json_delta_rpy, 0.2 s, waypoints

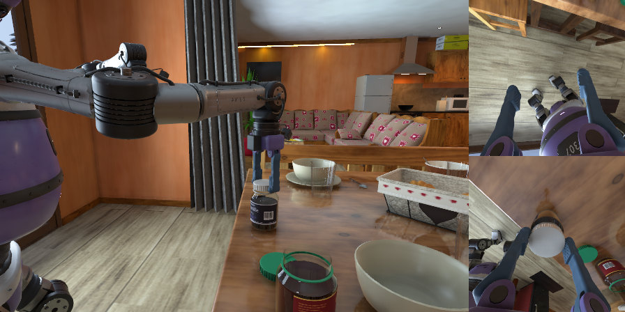R 568 -507 117, 0 0 -100, -17 -99 0, 57. L 448 -71 274, 9 -31 -95, -35 -90 26, 100. Camera 119 -955 317, 60 77 -21, 79 -62 0

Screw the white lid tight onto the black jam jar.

{"right": {"position": {"x": 0.7, "y": 0.2, "z": -4.6}, "rotation": {"roll": 0.1, "pitch": 0.1, "yaw": -48.0}, "grip": 0.47}, "left": {"position": {"x": 6.5, "y": -60.7, "z": -70.3}, "rotation": {"roll": -14.4, "pitch": -17.3, "yaw": -16.1}}}
